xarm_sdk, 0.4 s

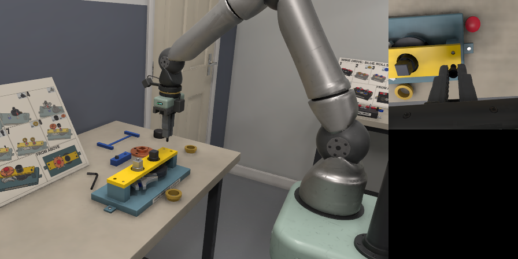R 534 -50 990, 1 0 -100, 0 -100 0, 12. Camera 52 833 1360, 38 -86 -33, -90 -43 8
arm.set_servo_cartesian([533.5, -49.9, 990.5, 179.9, -0.4, -0.3])
arm.set_gripper_position(90)

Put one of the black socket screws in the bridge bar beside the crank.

arm.set_servo_cartesian([517.7, -50.2, 985.3, 179.9, 0.1, -0.3])
arm.set_gripper_position(62)
